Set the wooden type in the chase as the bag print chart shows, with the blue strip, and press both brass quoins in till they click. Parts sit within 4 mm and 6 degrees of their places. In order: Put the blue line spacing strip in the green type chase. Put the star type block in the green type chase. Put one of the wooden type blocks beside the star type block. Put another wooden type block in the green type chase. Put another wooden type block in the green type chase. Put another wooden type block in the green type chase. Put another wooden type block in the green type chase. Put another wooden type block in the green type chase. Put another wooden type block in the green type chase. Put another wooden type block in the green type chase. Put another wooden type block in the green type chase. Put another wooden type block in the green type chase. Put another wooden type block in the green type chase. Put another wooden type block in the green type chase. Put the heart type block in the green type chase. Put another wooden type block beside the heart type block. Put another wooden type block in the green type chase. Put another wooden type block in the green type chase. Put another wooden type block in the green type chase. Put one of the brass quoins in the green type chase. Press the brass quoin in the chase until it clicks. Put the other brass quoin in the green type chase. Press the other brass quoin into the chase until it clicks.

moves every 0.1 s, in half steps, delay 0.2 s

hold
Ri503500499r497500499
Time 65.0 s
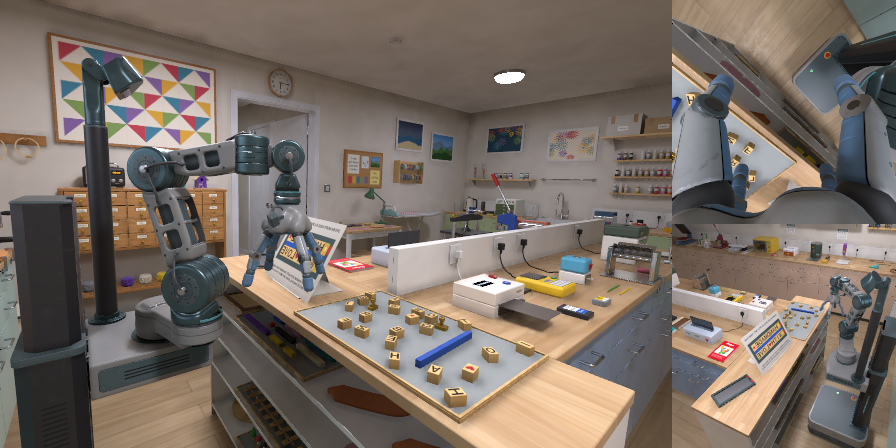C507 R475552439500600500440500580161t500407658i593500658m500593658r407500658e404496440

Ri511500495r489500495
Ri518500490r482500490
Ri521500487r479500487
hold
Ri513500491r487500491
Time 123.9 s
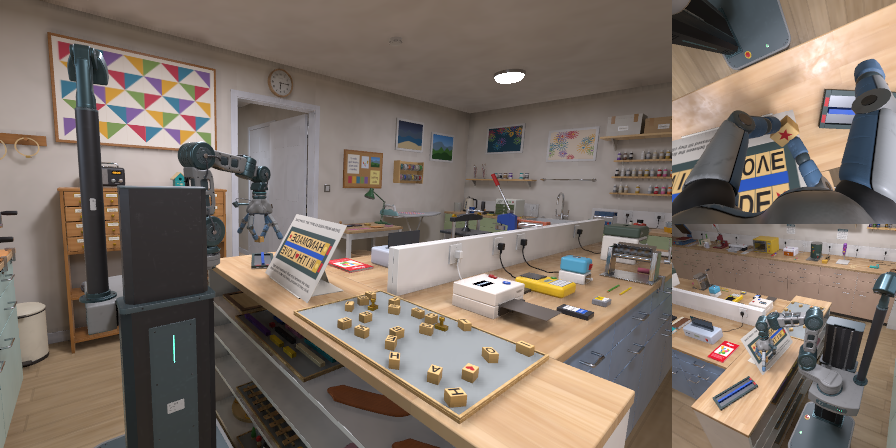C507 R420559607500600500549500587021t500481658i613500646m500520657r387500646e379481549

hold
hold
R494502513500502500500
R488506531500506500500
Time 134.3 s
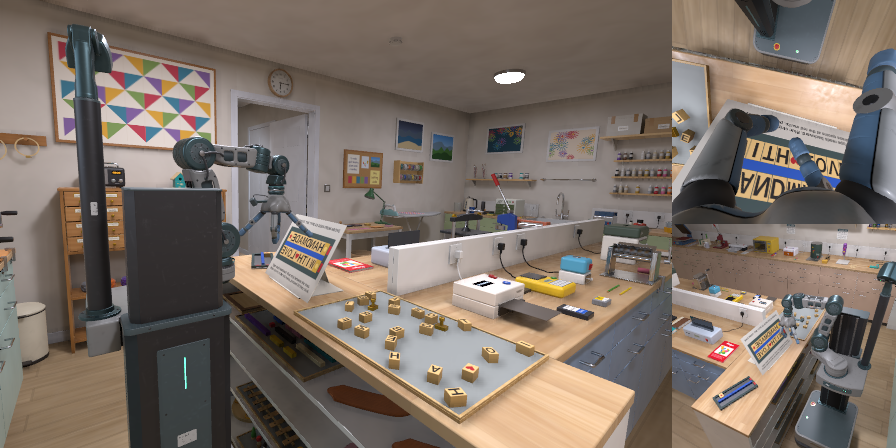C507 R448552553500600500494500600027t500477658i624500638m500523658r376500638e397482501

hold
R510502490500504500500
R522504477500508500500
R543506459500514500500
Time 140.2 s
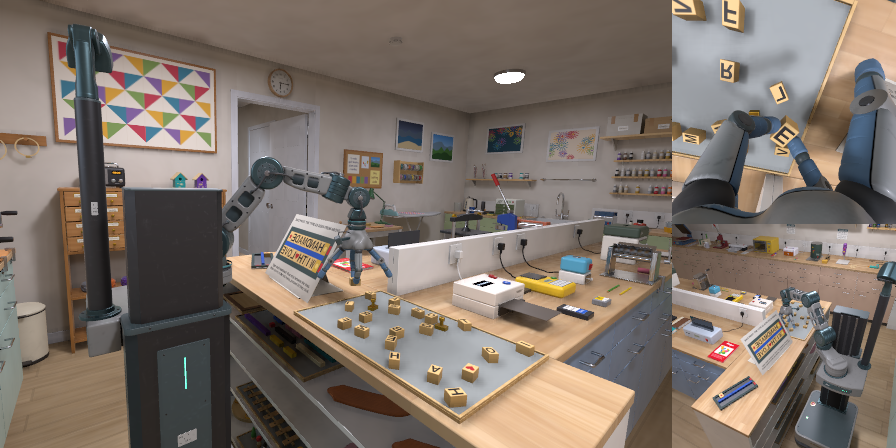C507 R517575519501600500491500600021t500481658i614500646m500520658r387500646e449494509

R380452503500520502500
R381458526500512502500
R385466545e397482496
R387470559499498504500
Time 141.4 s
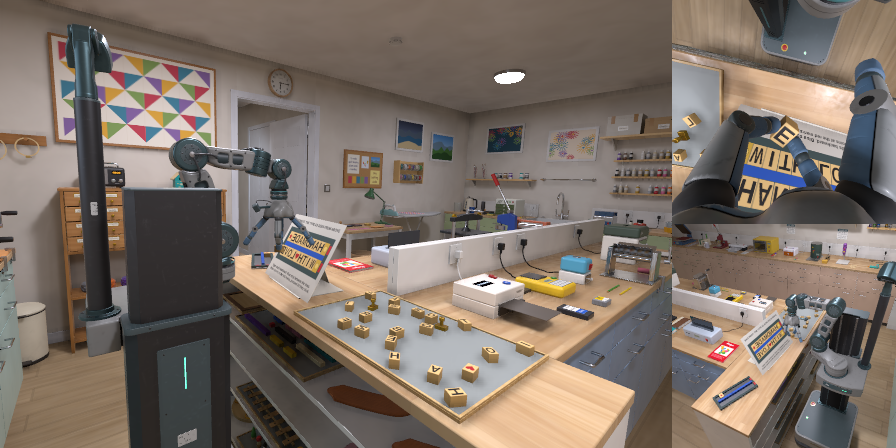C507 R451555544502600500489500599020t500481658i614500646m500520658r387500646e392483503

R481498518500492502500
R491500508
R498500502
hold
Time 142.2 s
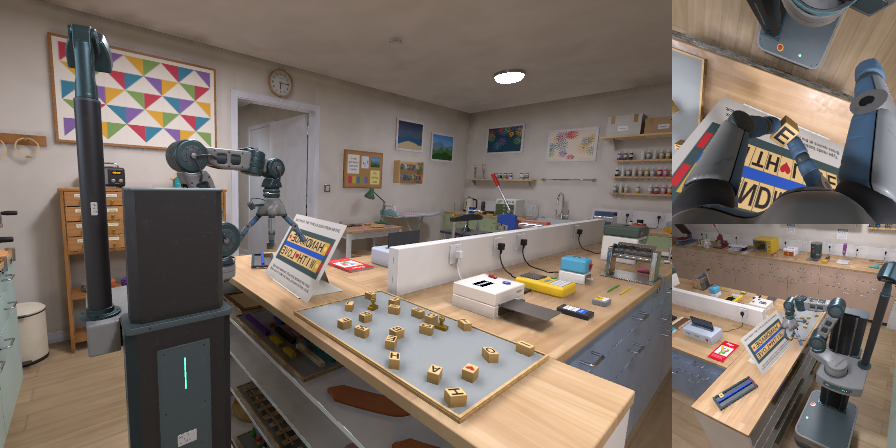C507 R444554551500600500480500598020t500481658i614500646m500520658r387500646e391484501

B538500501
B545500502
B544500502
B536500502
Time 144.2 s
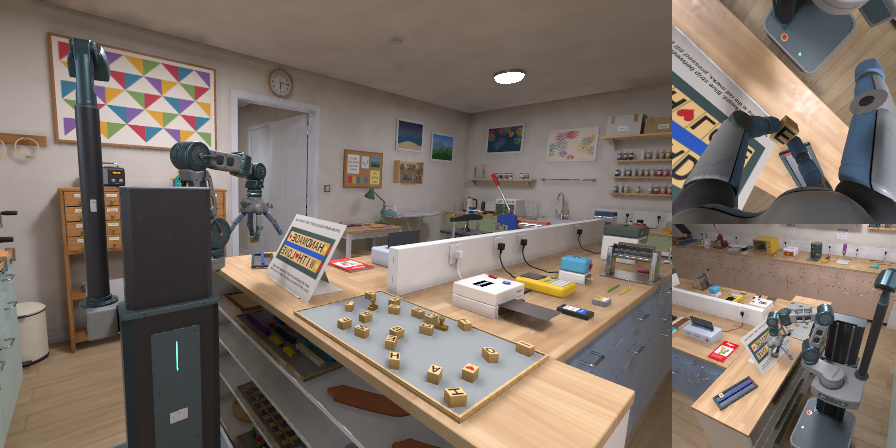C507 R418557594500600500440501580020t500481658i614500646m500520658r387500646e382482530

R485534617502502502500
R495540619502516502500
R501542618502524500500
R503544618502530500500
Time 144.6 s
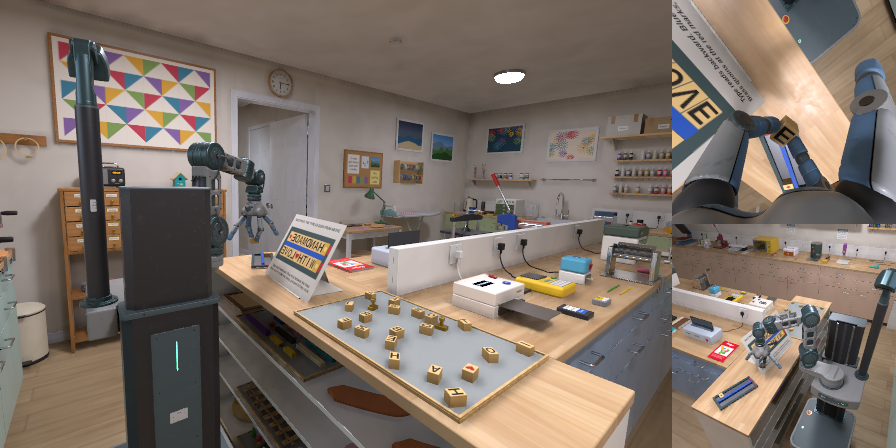C507 R413563619500600499433500574020t500481658i614500646m500520658r387500646e387480551

R505544617502534500500
R509544618502536498500
R509544618504536497500
R509544615504536499500
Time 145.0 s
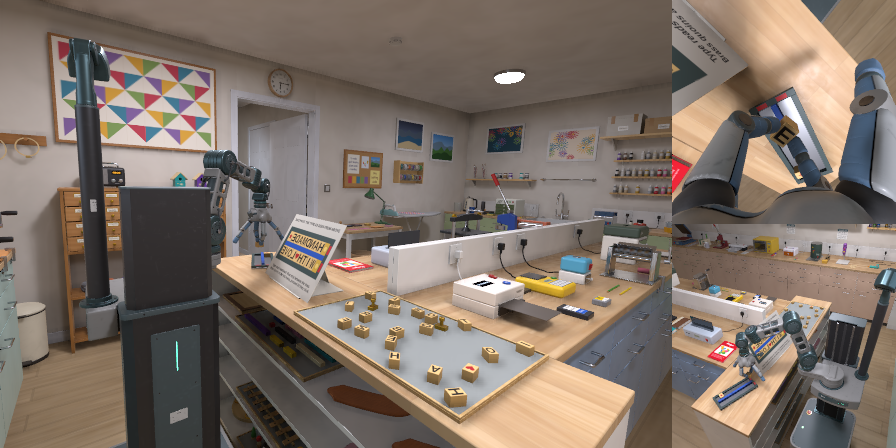C507 R413573643499600499450501587020t500481658i614500646m500520658r387500646e390484576

R509542608502534500500
R510536594502530500500
R507530576504524497500
R508520549504518497500
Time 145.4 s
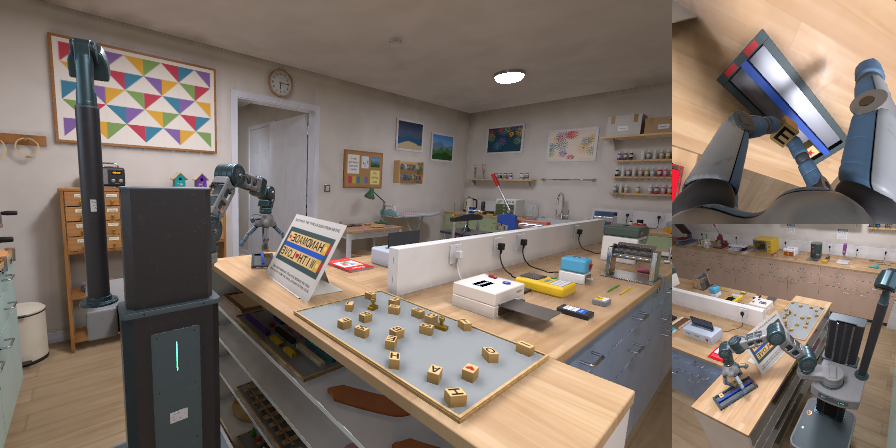C507 R414582667499600499472501596020t500481658i614500646m500520658r387500646e392496599

R506512529502512500500
R505504515
R503500504502502500500
R502498500
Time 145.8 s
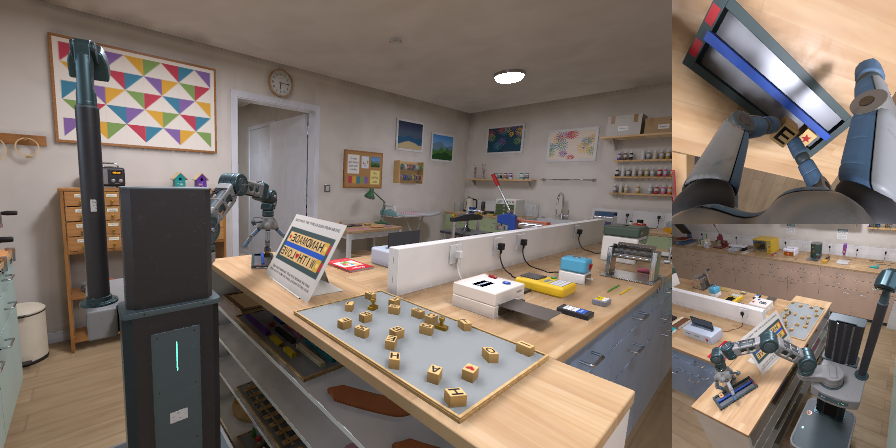C507 R415586677500600499483500599020t500481658i614500646m500520658r387500646e392505610

hold
hold
hold
hold
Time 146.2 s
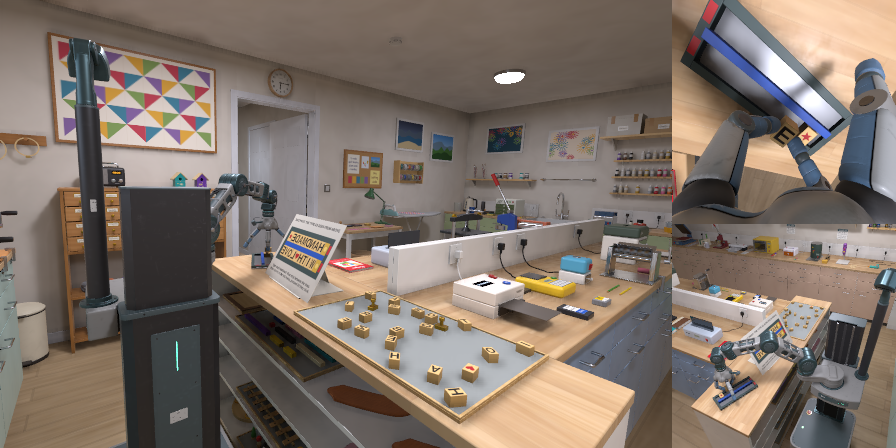C507 R415586677500600500484500599020t500481658i614500646m500520658r387500646e392506610

R498512500
R496522501
R496524501
R498520500
R496514499
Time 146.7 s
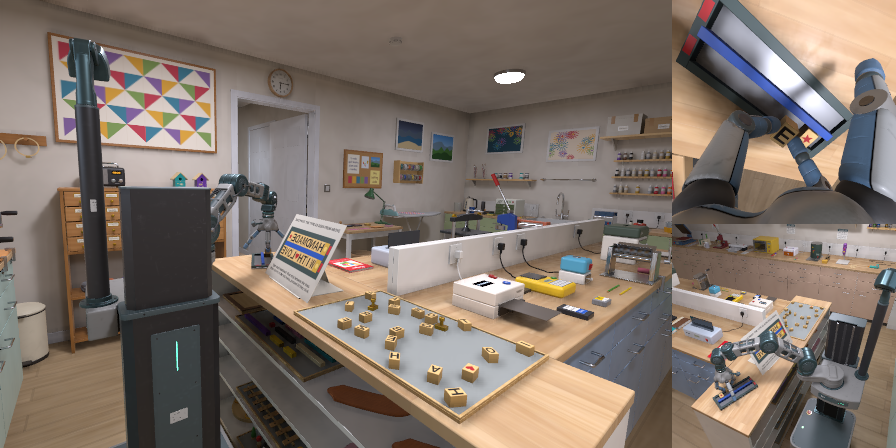C507 R415588677500600500484500599020t500481658i614500646m500520658r387500646e392506611

R493508497
R496506499
R500508500
R500512502e506508501
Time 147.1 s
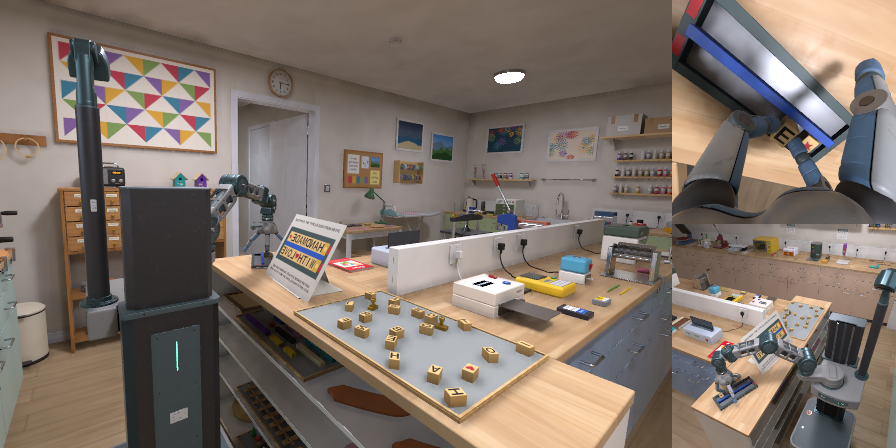C507 R414591677500600500484500599020t500481658i614500646m500520658r387500646e392507611

R499514504
R498512511
R495506517
R496504519
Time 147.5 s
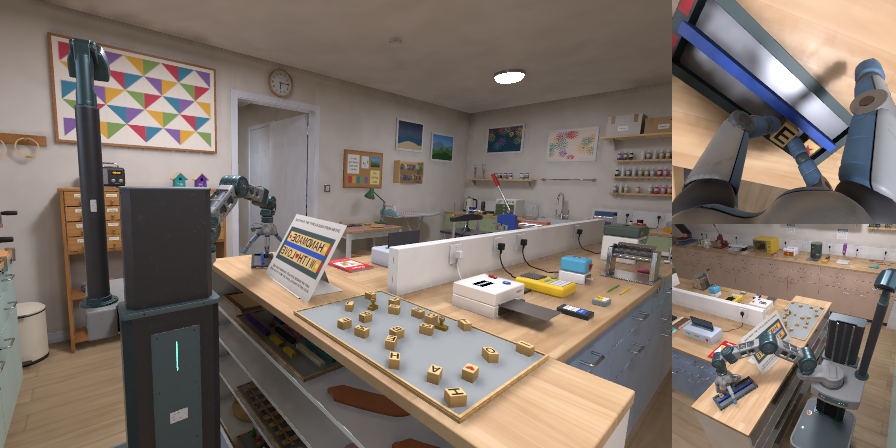C507 R414593677500600500484500599020t500481658i614500646m500520658r387500646e392508611

R496502519
R496500513
R498498509
hold
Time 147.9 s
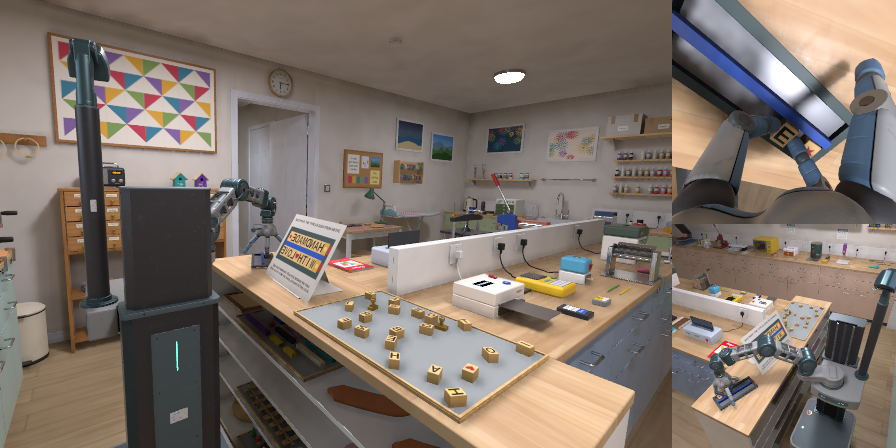C507 R413595681500600500484500599020t500481658i614500646m500520658r387500646e392512614

hold
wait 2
Rt500502499m500497498
Rt500501500m500499500
Rt500499500m500501500
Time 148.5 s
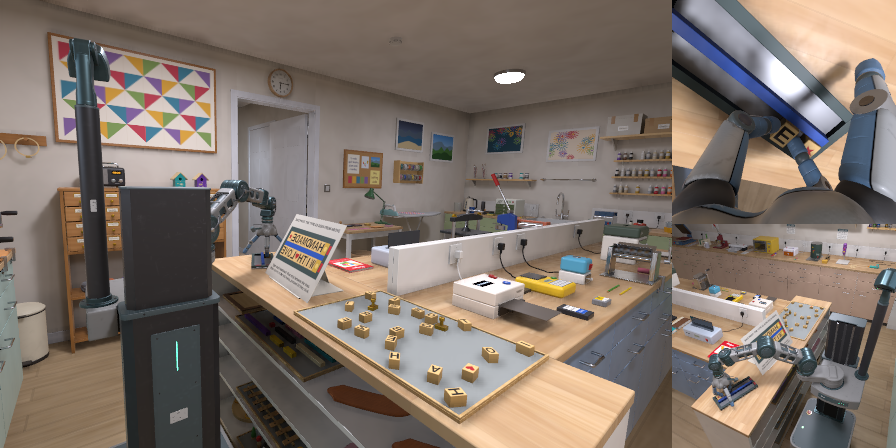C507 R413594682500600500484500599020t500481658i614500646m500520658r387500646e392512615

Rt500497500m500503500
Rt500495500m500504500
hold
hold
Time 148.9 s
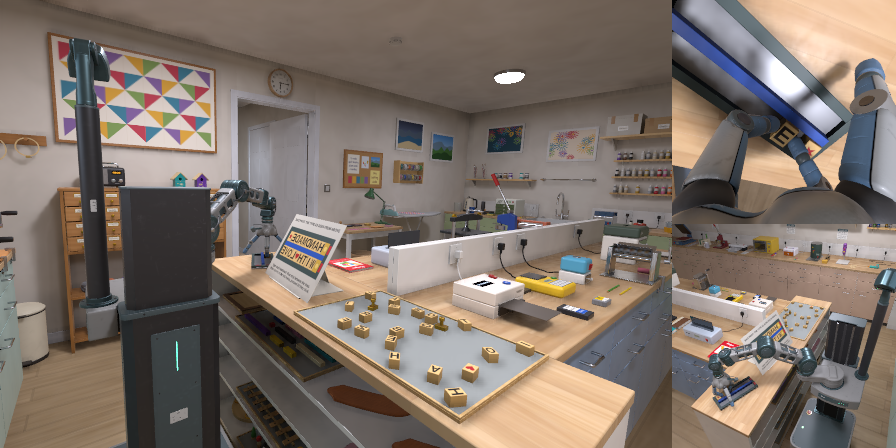C507 R413594682500600500484500599024t500479658i614500646m500522658r387500646e392512615

Rm500502500
Rm500502500
Rm500503500
hold
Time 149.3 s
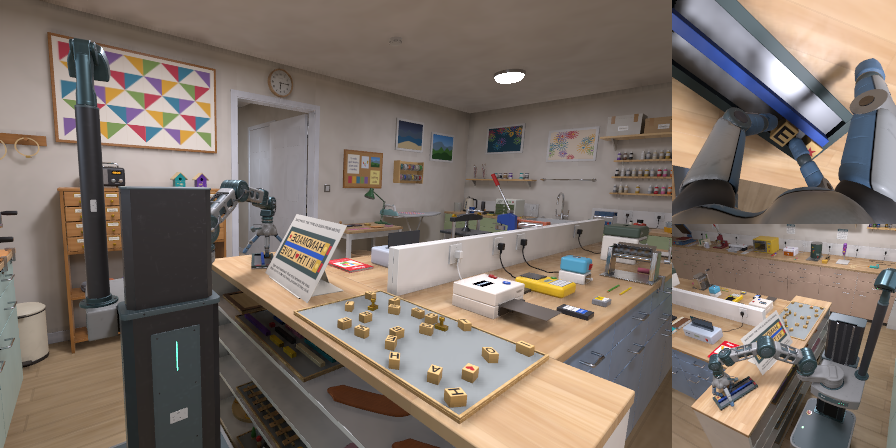C507 R413594682500600500484500599030t500475658i614500646m500524658r387500646e392512615

hold
hold
hold
Rm500503501
R498502502
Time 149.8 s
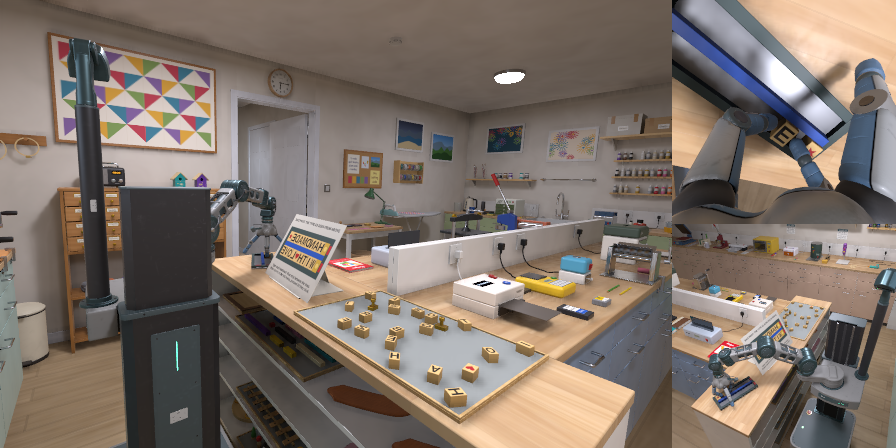C507 R413594682500600500484500599030t500475658i614500646m500524657r387500646e392512615

hold
R498500502m500503502
Rm500504502
hold
Rm500505502
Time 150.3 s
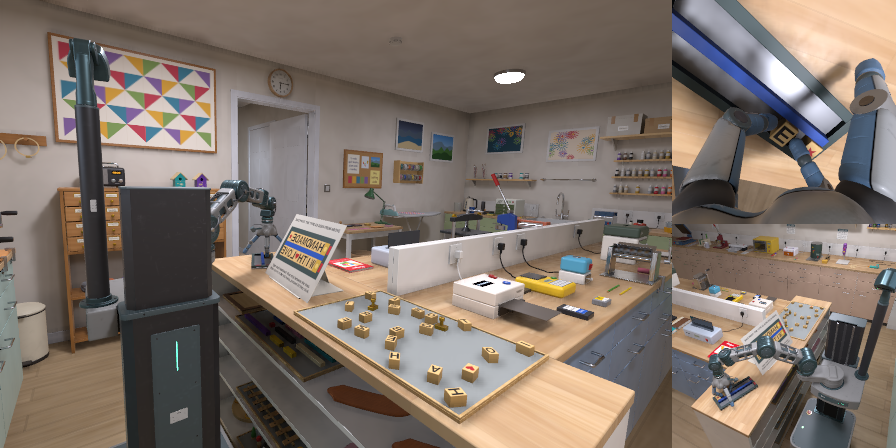C507 R413594682500600500484500599030t500475658i614500646m500524657r387500646e392512615

R498494500
R498480500
R498462500m500505502
R500442498500502500500i501500499m500501500r499500499
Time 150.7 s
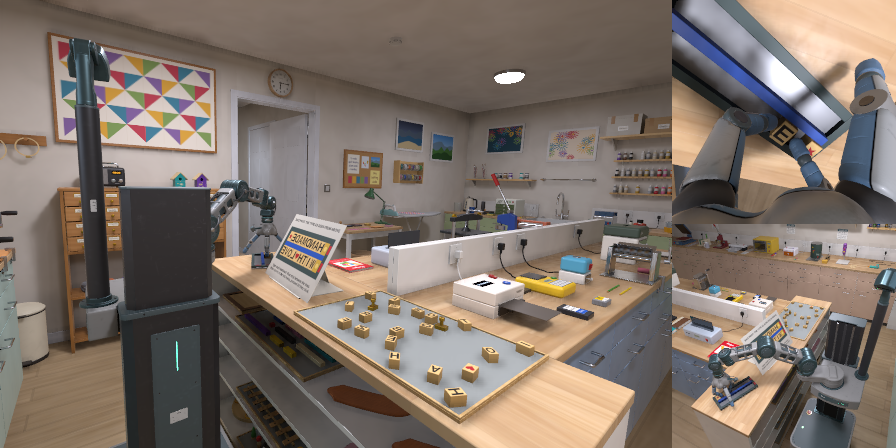C507 R413593682500600500484500599031t500475658i614500646m500525658r387500646e392512615

R499438486500514500500t500504498i509500493m500493497r491500493
R497452472498530500500i505500496m500492497r494500496
R493464456498546500500t500503499i507500494m500494498r492500494
R491470445500558500500i500500501m500497499r499500500
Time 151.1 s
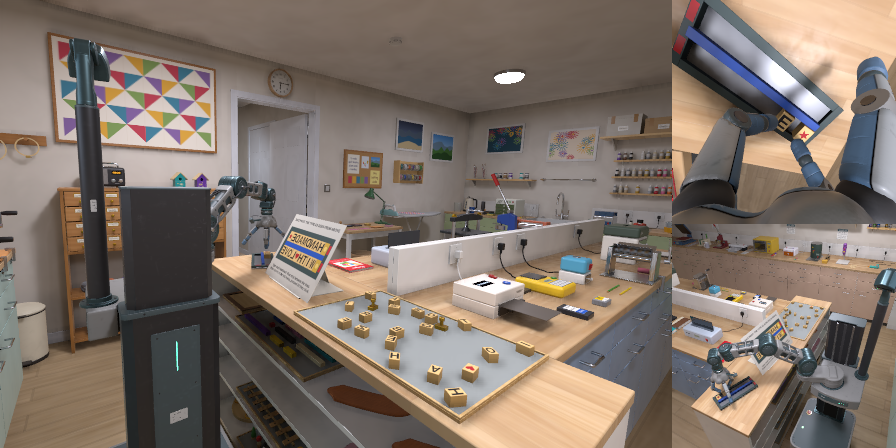C507 R412582681500600501490499600029t500477657i618500643m500525658r383500643e390508613

R491470434500564500500i497500502m500498499r503500502
R492470430498566500500t500499501i503500497m500501501r498500498e492448440
R495470425498568500500m500502501e493452436
R498468419498568500500i505500496
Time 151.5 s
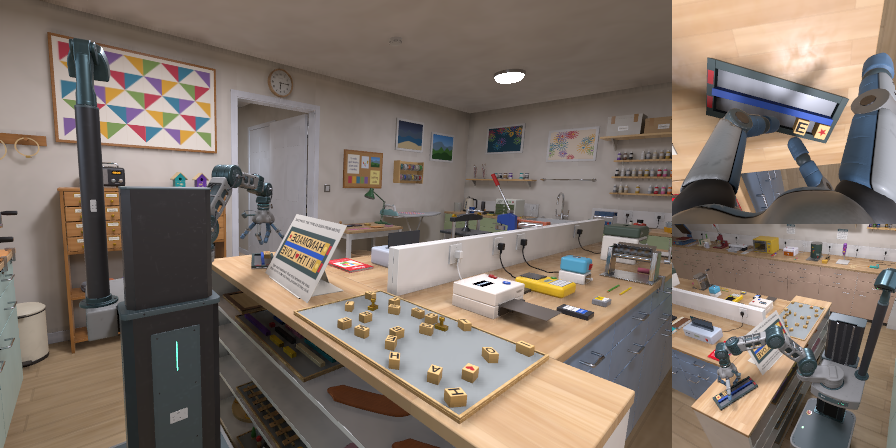C507 R411576669500600501532499595023t500479657i619500642m500521656r380500642e388497603

R504468407498564500500
R512468396498556502500
R524470387498544502500
R532472384498532500500
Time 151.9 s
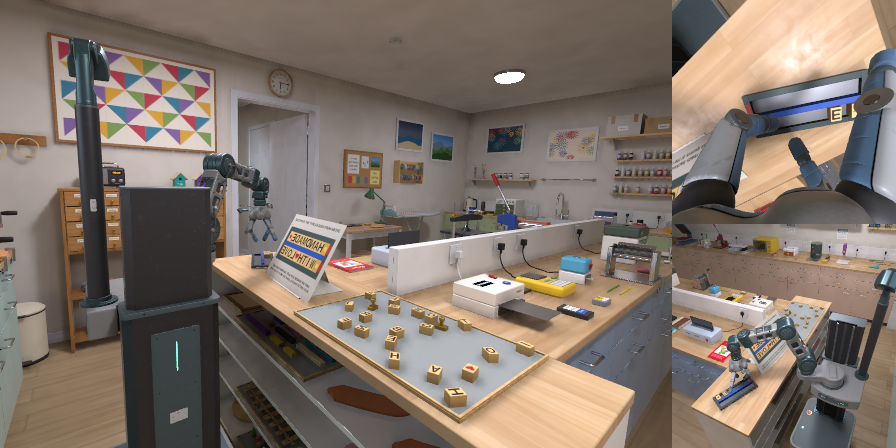C507 R411569651501600500573499569026t500478658i624500638m500522657r377500638e385487588

R538476384498520500500
R542480386498512500500
R547480387498506500500
R548482391e497498425
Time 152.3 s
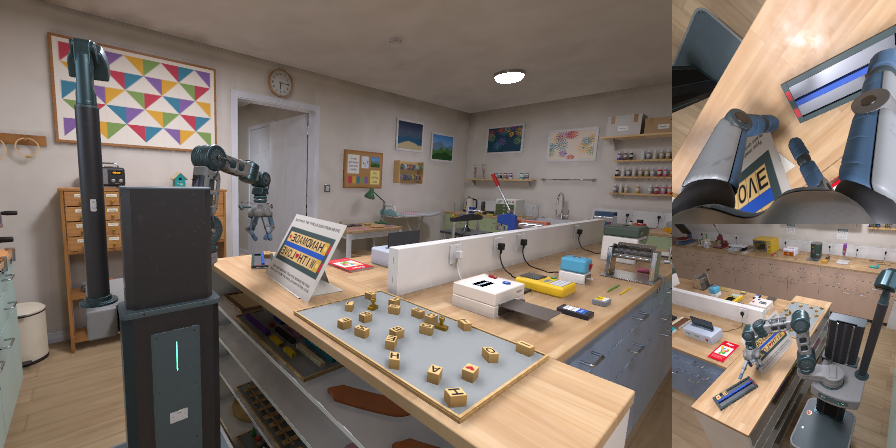C507 R417564626501600501586499551026t500478658i624500638m500522657r377500638e382481568

R543484400e499502435
R540486415
R528490437
R518494460498498500500
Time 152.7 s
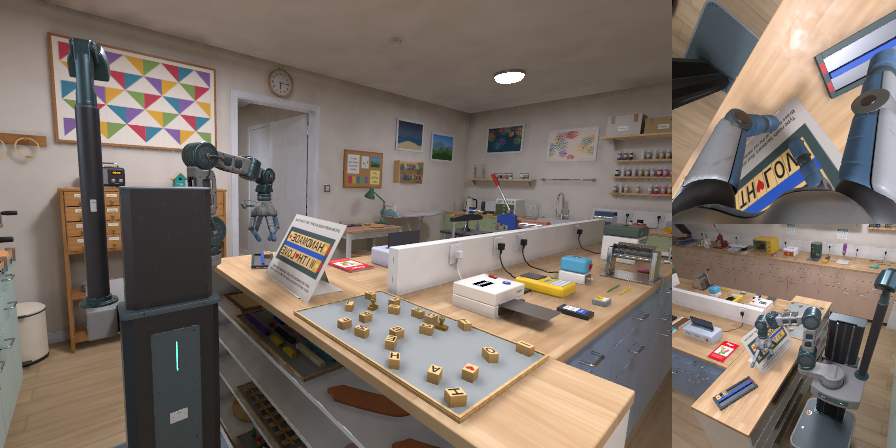C507 R427560604501600501587499550026t500478658i624500638m500522657r377500638e381480551

R510498478
R504500491
hold
hold
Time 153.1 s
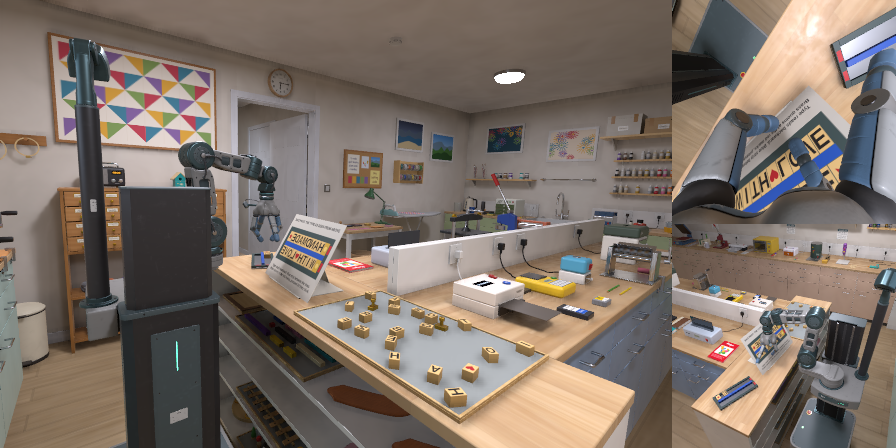C507 R430559596500600500586500551026t500478658i624500638m500522657r377500638e380481546

hold
B495500500
B486500500
B475500500
B466500500
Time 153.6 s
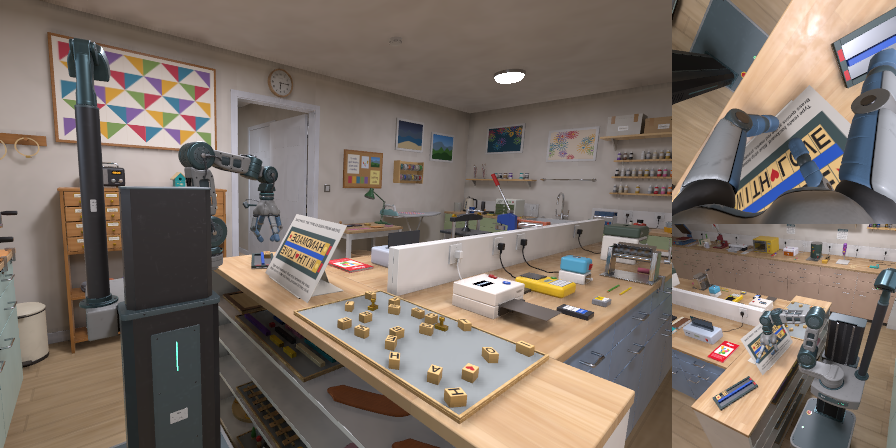C507 R430560596500600500586500551026t500478658i624500638m500522657r377500638e381481545

B457500499
B450500499
B443500499
B438500500
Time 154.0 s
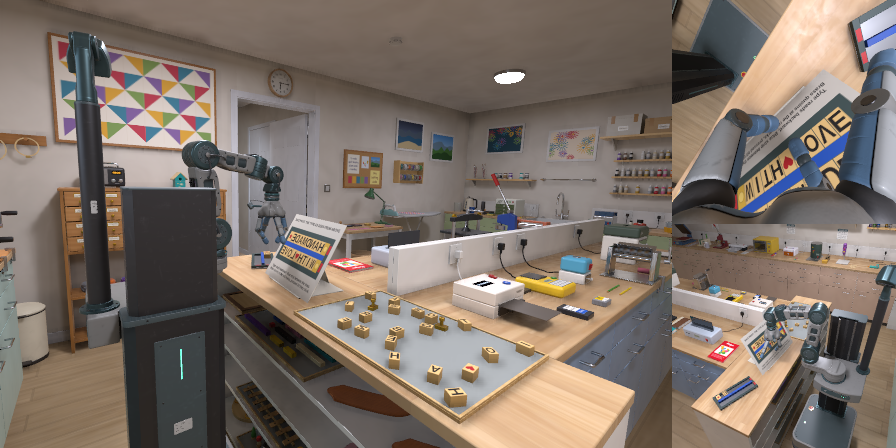C507 R439559585500600500586500551026t500478658i624500638m500522657r377500638e389481534

B435500500
B434500499
B434500499
B436500500
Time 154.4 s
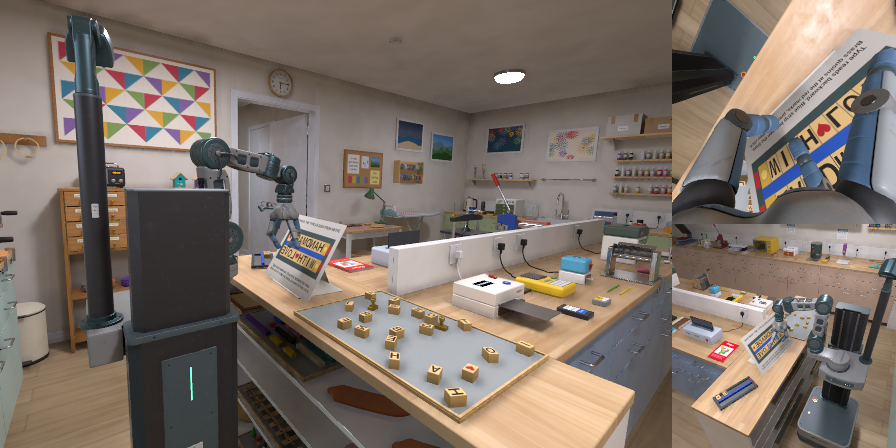C507 R456559563500600500586500551026t500478658i624500638m500522657r377500638e405481513

B439500500
B444500500
B451500499
B458500499
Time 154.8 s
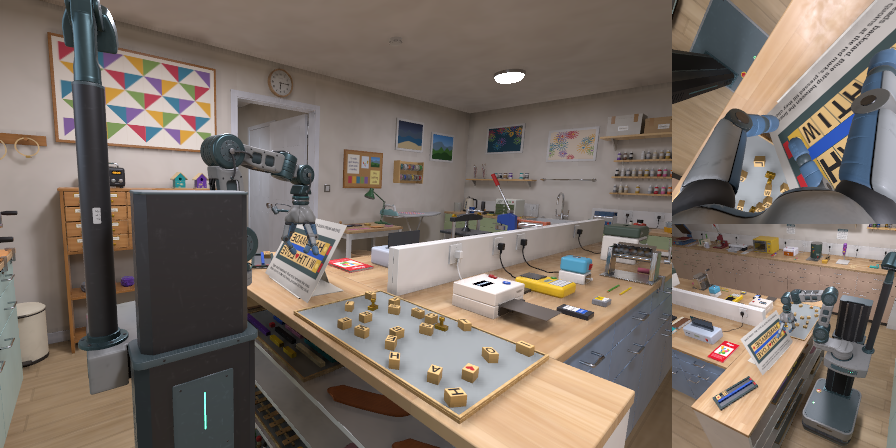C507 R473559540500600500586500550026t500478658i624500638m500522657r377500638e423481490

B467500500
B477500500
B487500500
hold
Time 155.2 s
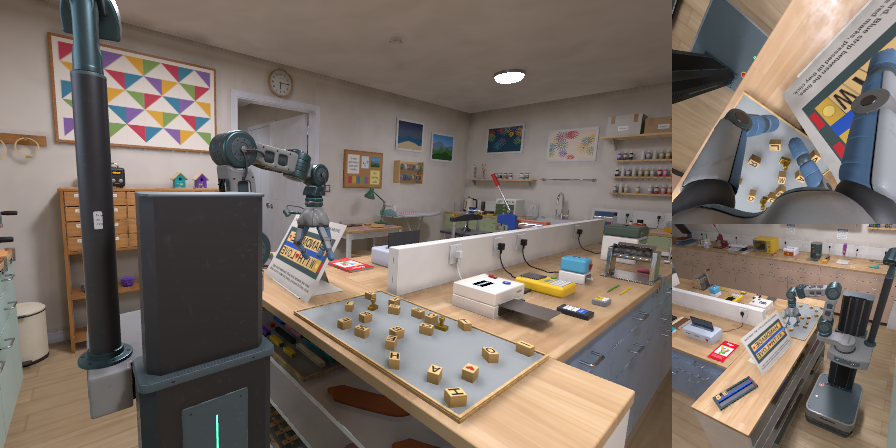C507 R485559525500600500586500550026t500478658i624500638m500522657r377500638e434481475

hold
hold
hold
R511502492500498500500
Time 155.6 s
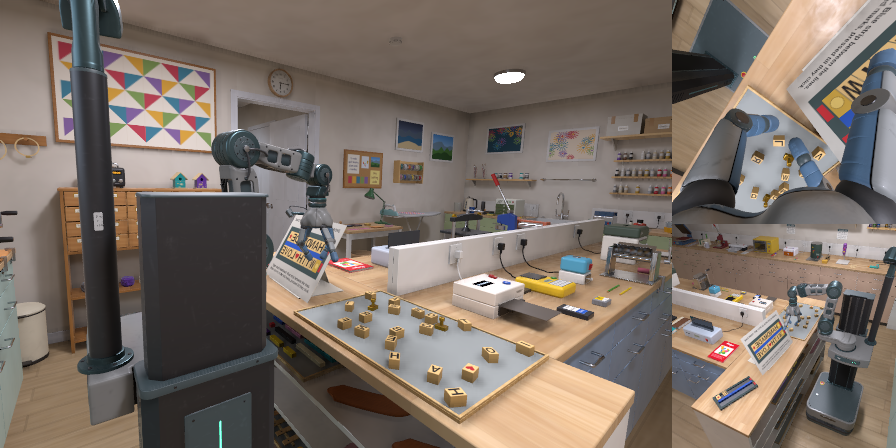C507 R486559522500600500586500550026t500478658i624500638m500522657r377500638e436481472

R524506485500494500500
R549510470500486500500
R571514455500480500500
R587518444500478500500
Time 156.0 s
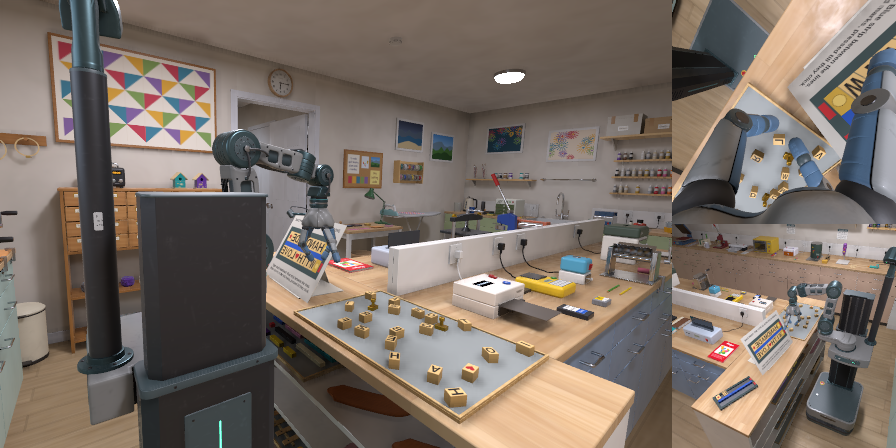C507 R489560521500600500585500552026t500478658i624500638m500522657r377500638e437481472

R596522438500476500500
R600524437500478498500
R602524437500480498500
R600524437500484498500
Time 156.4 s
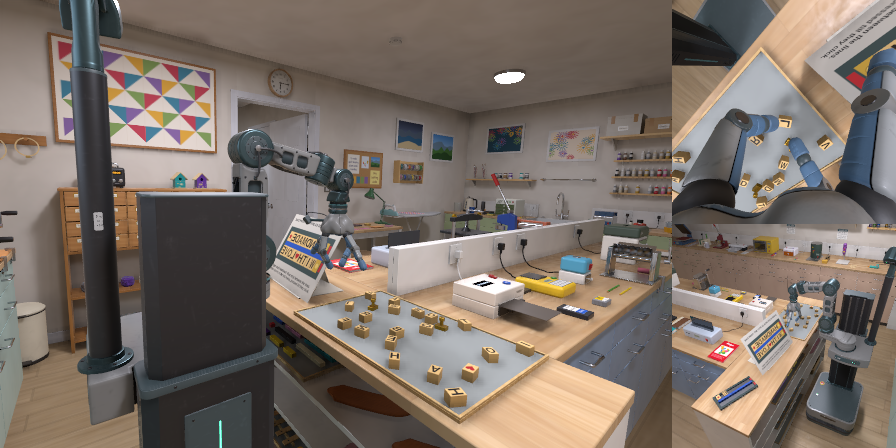C507 R506564510499600500576500565026t500478658i624500638m500522657r377500638e448480472

R602524439500486498500
R602524439500486498500
R602524439500486498500
R602524439502488498500
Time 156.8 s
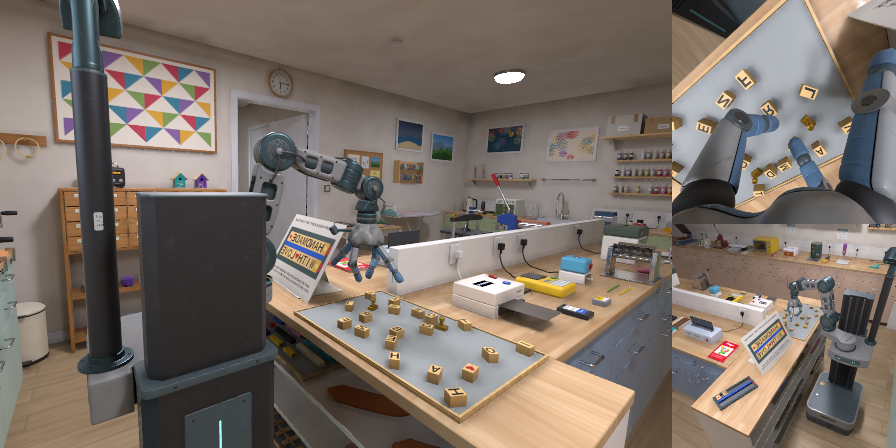C507 R527569497500600500567500575026t500478658i624500638m500522657r377500638e463482471

R600524439502488498500
R600524439500490498500
R597524444500490498500
R582520453500490498500
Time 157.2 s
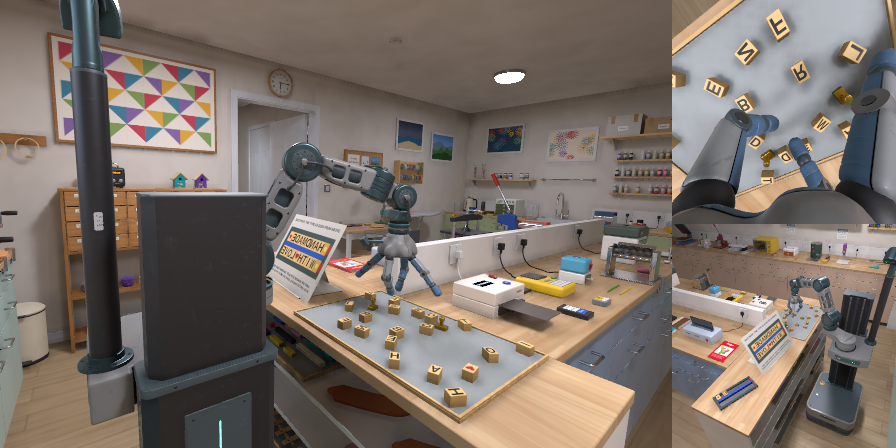C507 R548574483499600500559500581026t500478658i624500638m500522657r377500638e481489467

R566516460500492498500
R546510475
R528506486499498496500
R513502493
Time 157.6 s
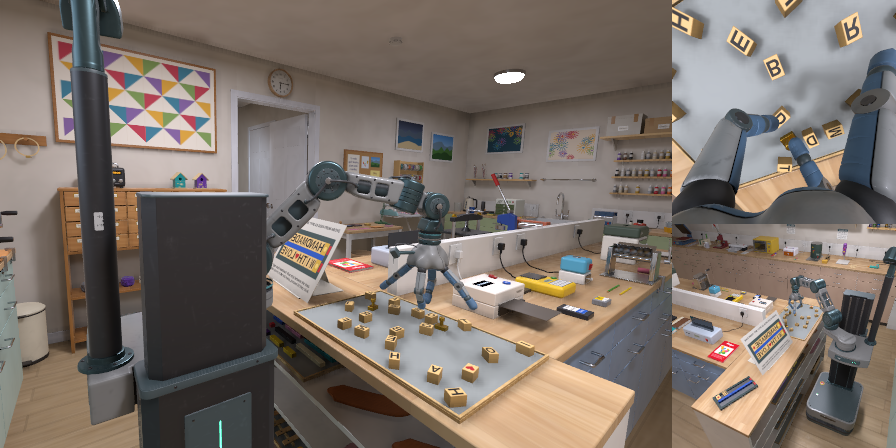C507 R566578473499600500553501585026t500478658i624500638m500522657r377500638e496500463

hold
R500500500500500500500
hold
hold
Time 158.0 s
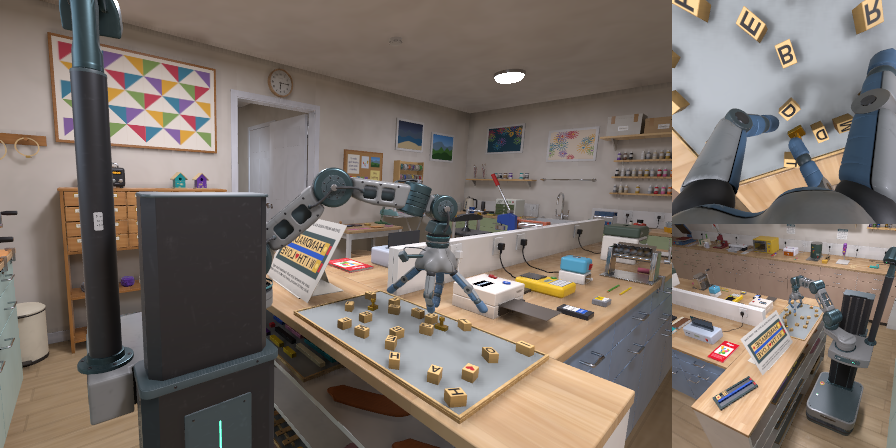C507 R570579470500600500552500585026t500478658i624500638m500522657r377500638e499503462

hold
hold
hold
R502498500
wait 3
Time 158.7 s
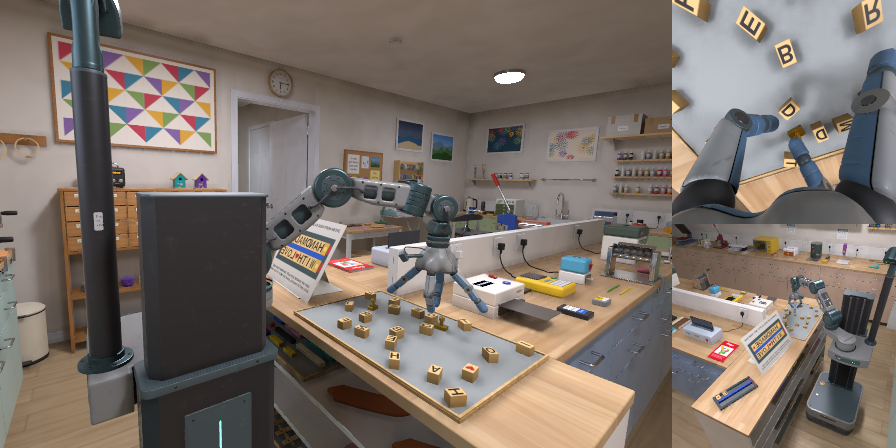C507 R570579471500600500552500585026t500478658i624500638m500522657r377500638e499503463

R495512503e498498492
R491526506e497496495
R487540507
R487546509
R489546506
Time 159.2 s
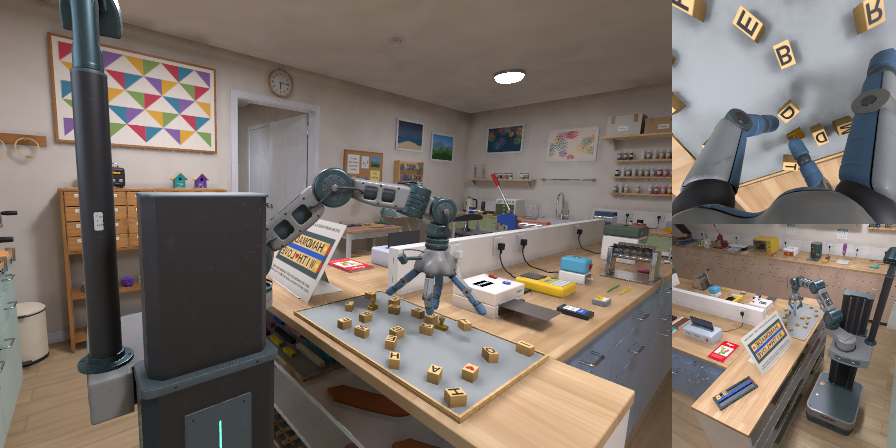C507 R569582471500600500552500585026t500478658i624500638m500522657r377500638e499503462

R494540501
R498530500
R498520500
R500512500
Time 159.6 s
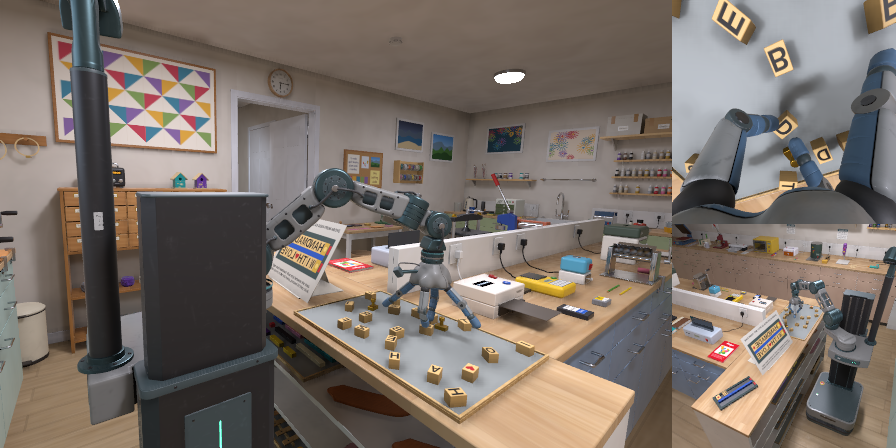C507 R567591472500600500552500585026t500478658i624500638m500522657r377500638e499503463

hold
hold
Rt500505500m500496500
hold
